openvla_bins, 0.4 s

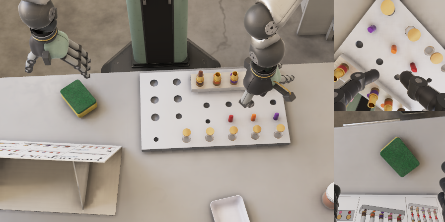R -279 -113 1391, 2 46 89, 100 -3 0, 126, tips 0 -75 145, 23 74 147, 0 74 147, -23 74 147. L 232 -36 1393, 6 42 91, -75 62 -24, 26, tips 0 23 145, 23 -99 132, 0 -21 147, -23 -102 130. Base. Camera 2255, -2 -46 -89

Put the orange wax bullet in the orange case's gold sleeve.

128 128 128 128 128 128 255 128 128 128 128 128 128 128 128 128 128 128 128 128 153 164 128 127 126 52 128 128 128 128 128 128 128 128 128 128 128 128 128 128 128
